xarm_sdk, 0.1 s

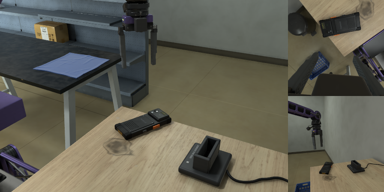R 515 292 175, 4 -4 -100, -68 -73 0, 80. Camera 918 -372 468, -44 77 -46, 87 50 -1
arm.set_servo_cartesian([515.4, 292.1, 175.5, 179.9, -3.6, -42.8])
arm.set_gripper_position(850)

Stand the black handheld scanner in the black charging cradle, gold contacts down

arm.set_servo_cartesian([536.8, 293.1, 163.5, 180.1, -4.7, -51.9])
